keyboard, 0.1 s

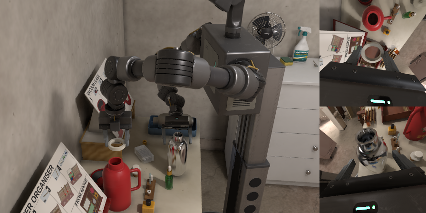R 93 937 1296, 4 57 -82, -100 0 -5, 109. L -145 733 1005, 0 100 0, 100 0 4, 61. Base. Camera 1955, 1 50 87, 100 -1 0

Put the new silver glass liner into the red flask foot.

R> f4 s6 L> x6
